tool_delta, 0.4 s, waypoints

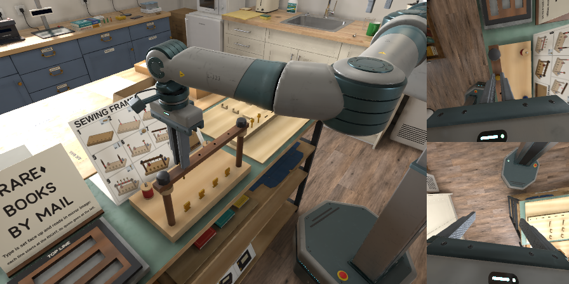R 732 248 1273, 0 100 0, -85 0 -53, 128. L -88 444 491, 1 100 -2, -75 2 66, 14. Base. Camera 679, -1 62 79, 100 2 0

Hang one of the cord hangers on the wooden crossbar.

R500500500500500500500 L500499509499501500518 B500500500
